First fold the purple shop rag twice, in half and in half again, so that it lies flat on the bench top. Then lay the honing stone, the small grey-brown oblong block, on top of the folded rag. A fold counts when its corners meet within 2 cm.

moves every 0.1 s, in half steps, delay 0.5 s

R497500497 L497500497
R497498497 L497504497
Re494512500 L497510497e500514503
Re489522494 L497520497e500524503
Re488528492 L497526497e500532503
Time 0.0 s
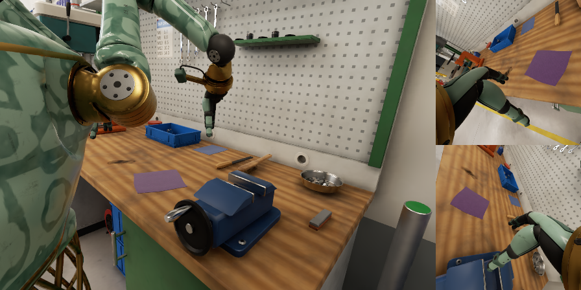C516 R496531393500600500496500600081t513490603i518589604m503590605e454460368 L421541409500600500504500400080t513510603i518411604m503411605e377465372

Re488528492 L497528497e500532503
Re490528495 L497526497e500530503
R499500496e495522497 L499520498e501524502
L499512498e501514502
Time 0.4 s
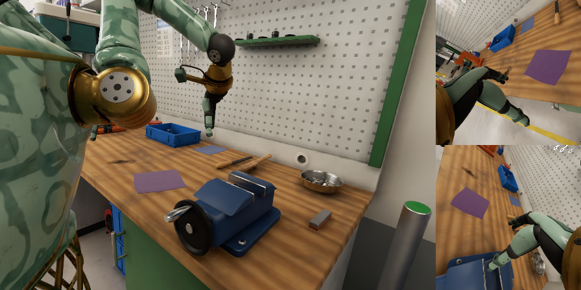C516 R496531393500600500497500600081t513490603i518589604m503590605e453463367 L421544409500600500504500400080t513510603i518411604m503411605e377467372

hold
hold
hold
L500502500502502499500t500499500i500501500m500501500
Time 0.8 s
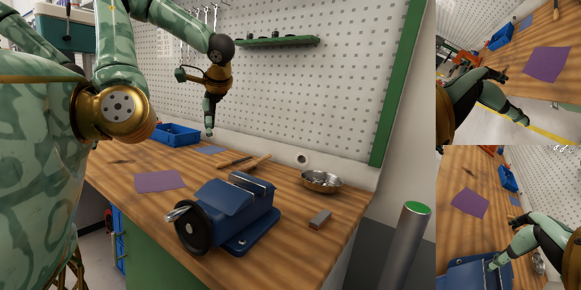C516 R496531393500600500496500600081t513490603i518589604m503590605e450468365 L421549409500600500504500400080t513510603i518411604m503411605e377473372

L510510515503514497500t500495501i500503501m500502500
L522520528504528499500t500484504i500510503m500506501
L529524536506532498500t500495501i500505501m500505500
L530524537507532496500t500496500i500504500m500504500
L529524536507534496500t500501499i500499499m500504500
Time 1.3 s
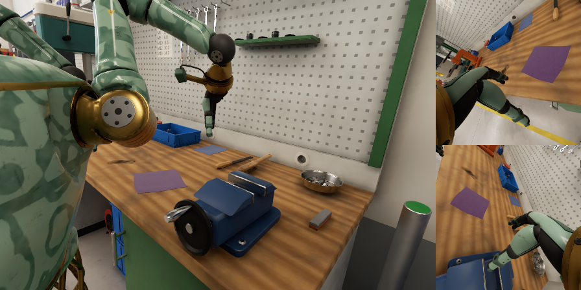C516 R497531393500600500496500600081t513490603i518589604m503590605e450468365 L421550409500600500503500400080t513510603i518411604m503411605e378474372

L529524533506534495500t500496499i500502498m500504499
L527524534505534496500t500495499i500503498m500504500
L527524534506534498500t500494499i500504498m500505500
L529524536507532496500t500498499i500501499m500505500
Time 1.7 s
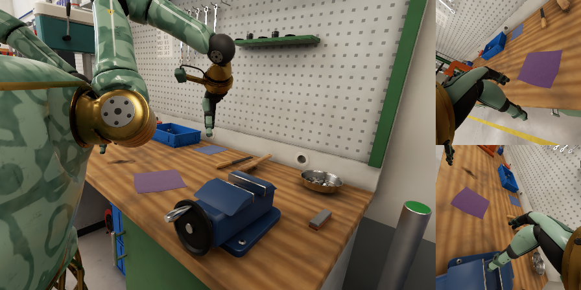C516 R496531393500600500496500600081t513490603i518589604m503590605e450468365 L426554416502600503484504401071t513502606i518419607m504416606e379479377

L529524536507532496500t500497500i500505500m500509500
L529524536507534496500t500496500i500505500m500505500
L527524534507534496500t500495500i500505500m500505500e517546520
L529522533506532495500i500505500m500505500e510558523
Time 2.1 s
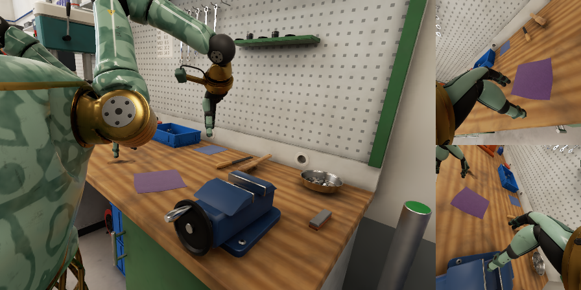C516 R497531393500600500496500600081t513490603i518589604m503590605e450468365 L433559425505600506459508409062t513497605i518424606m504420605e379486383

L526524530506530495500t500496500i500505500m500505500
L518540524506524498500t500496500i500505500m500505500
L510554518504516499500t500496500i500504500m500505500
L504538507504510499500t500496500i500503500
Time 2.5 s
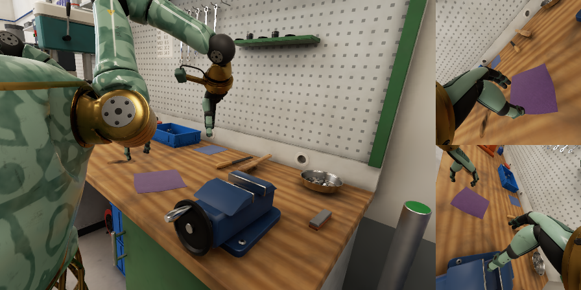C516 R497531393500600500496500600081t513490603i518589604m503590605e450468365 L440565434509599509437513423052t513493605i518429605m504428605e382495388

Lt500491499i500506499m500503499
Lt500499500i500501500m500501500
Lt500501500
Lt500502500m500499500
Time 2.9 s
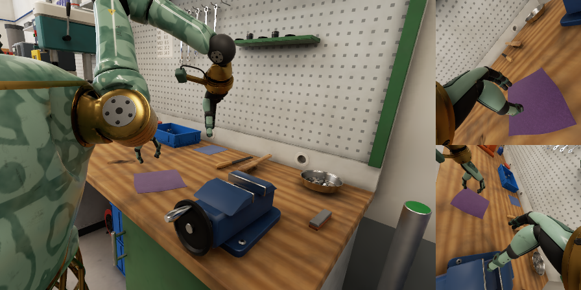C516 R496531393500600500496500600081t513490603i518589604m503590605e450468365 L446573441513599510424517437042t513488605i518434605m504434605e381513393

R497500500 Lt500501500
L496508495498500504500
L501524492495502512500e514540495
L498530491493500514500e509562495
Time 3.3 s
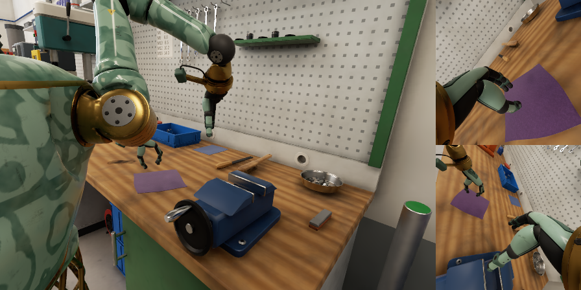C516 R497531393500600500496500600081t513490603i518589604m503590605e450468365 L446576442514598511422518440033t513483604i518438605m504437605e381516393

L490518495497498508500e500548497
L490506498
hold
L498498494500500500500
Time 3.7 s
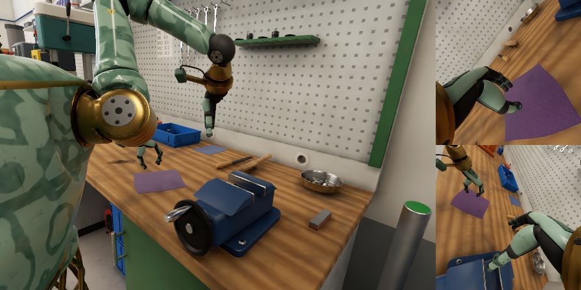C516 R496531393500600500496500600081t513490603i518589604m503590605e450469365 L446578442511599510421515440035t513485604i518437605m504436605e382519393

hold
hold
hold
hold
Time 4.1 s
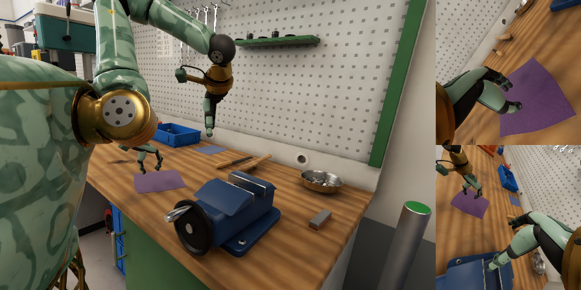C516 R497531393500600500496500600081t513490603i518589604m503590605e450468365 L446581442506600507421509439036t513485604i518437605m504436605e382525392

L495498491
L494498490
L494498490
hold
hold
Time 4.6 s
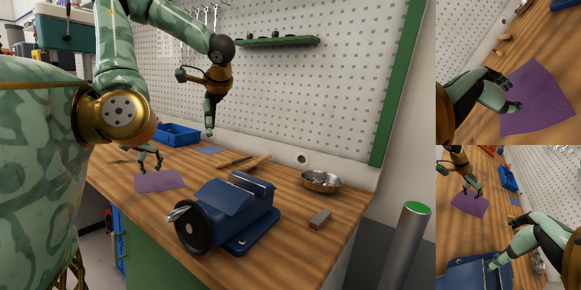C516 R497531393500600500496500600081t513490603i518589604m503590605e450468365 L446581442506600507421509439036t513485604i518437605m504436605e382525392

L497500497500498500500
L497508500498486504500
L497516503494474508500
L498518504495470510500
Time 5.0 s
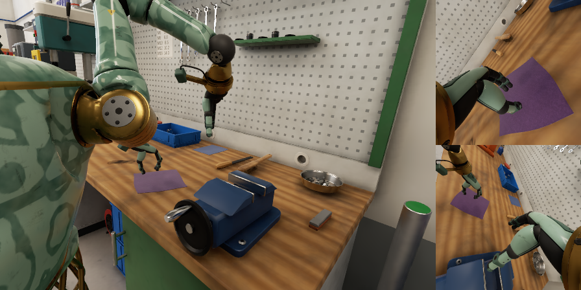C516 R496531393500600500496500600081t513490603i518589604m503590605e450468365 L445581441506600507421509439036t513485604i518437605m504436605e381524393

L497518503495472510500
L496518501497480505500
L496520498498490501500
L495518497
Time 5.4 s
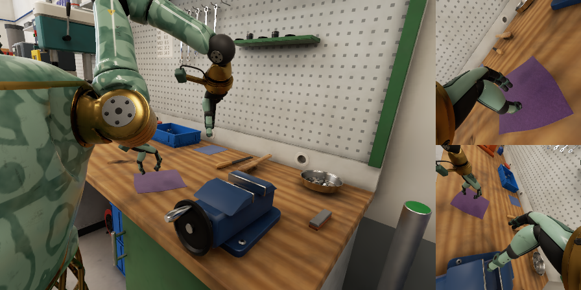C516 R496531393500600500496500600081t513490603i518589604m503590605e450468365 L445583442503600506426506434036t513485604i518437605m504436605e384524392

L495516494
L496510493
L496502493
hold
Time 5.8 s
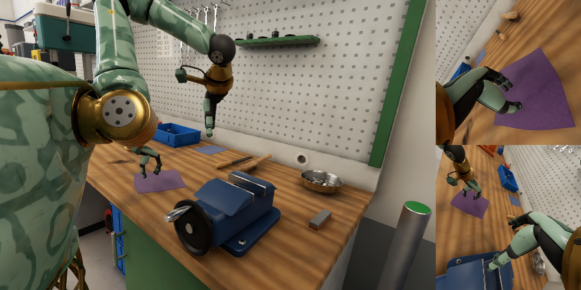C516 R497531393500600500496500600081t513490603i518589604m503590605e450468365 L445587443497600502438500421036t513485604i518437605m504436605e391527390

hold
hold
hold
hold
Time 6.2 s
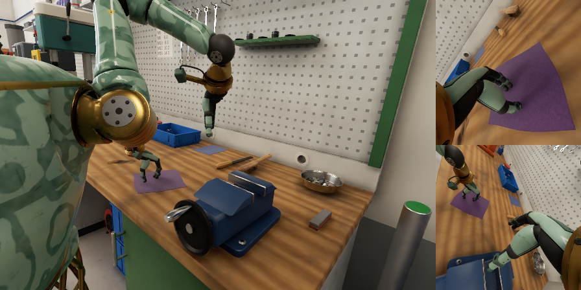C516 R496531393500600500496500600081t513490603i518589604m503590605e450468365 L445590443497600502439500421036t513485604i518437605m504436605e392529389

hold
hold
L495502494
L495504494
L496502493
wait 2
L495502494
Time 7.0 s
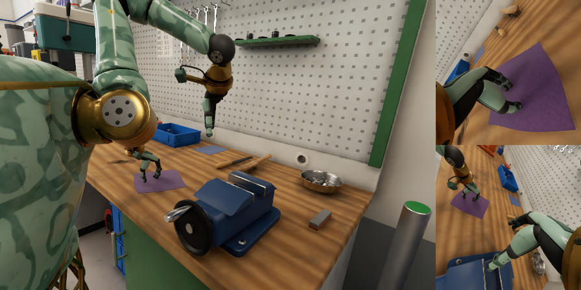C516 R497531393500600500496500600081t513490603i518589604m503590605e450468365 L445590443497600502439500421036t513485604i518437605m504436605e392529389

L495504494
L496506493
hold
Li501499500
hold
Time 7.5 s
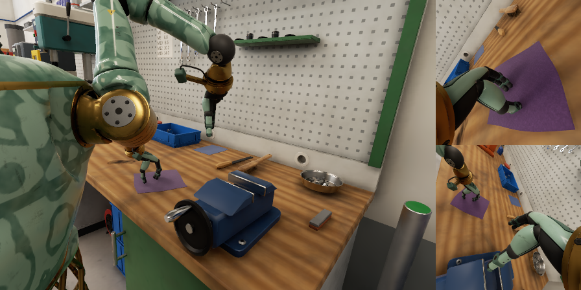C516 R496531393500600500496500600081t513490603i518589604m503590605e450468365 L445591443497600502439500421036t513485604i517437605m504436605e392530389

L496504490498498501500
L496504469498492501500
L495504446498484501500
L492504433500480500500i500500501
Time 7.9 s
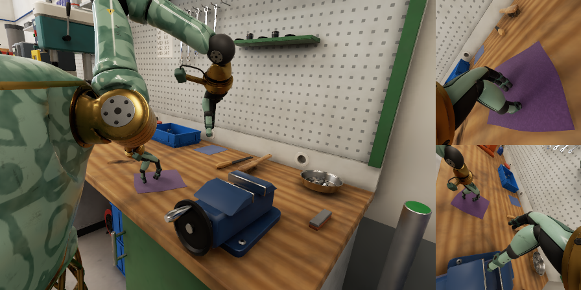C516 R496531393500600500496500600081t513490603i518589604m503590605e450468365 L445591443498600502439500421035t512485604i518437605m504436605e393530388

L491504428500478500500
L494504429498478501500i500501501
L496504429498478501500i500502500
L496504429498478501500
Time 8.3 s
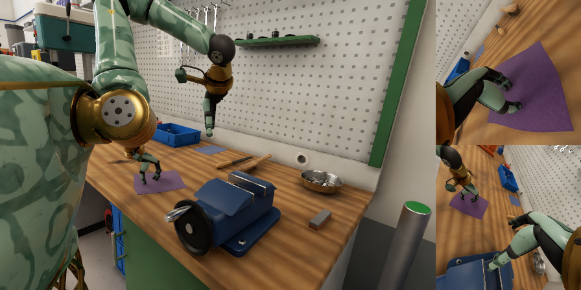C516 R497531393500600500496500600081t513490603i518589604m503590605e450468365 L445591438497600502444500417036t512484604i518435605m504436605e389525391

L495506430498478501500i500503499e506510498
L495504430498478501500i500503499e506518498
L493504432497480503500e507524496
L496504453498486501500i500502500e507520496
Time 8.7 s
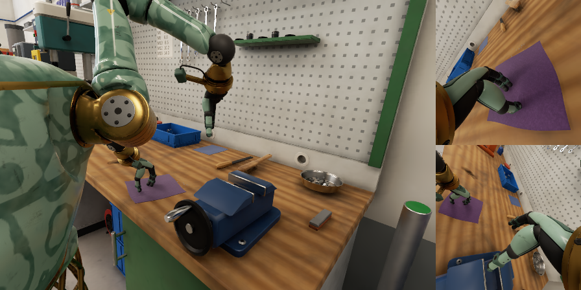C516 R496531393500600500496500600081t513490603i518589604m503590605e450468365 L445591424497600502458501409037t513485604i518434606m504436605e388519391

hold
hold
hold
hold
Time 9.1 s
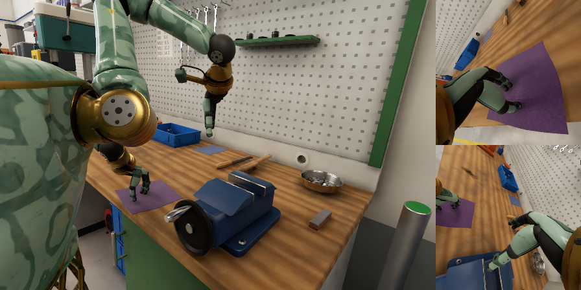C516 R497531393500600500496500600081t513490603i518589604m503590605e450468365 L444591409496600501473500404035t513484604i518437605m504436605e390521391

L496504495i500500501
hold
Lt501501500
L497504497t500501500
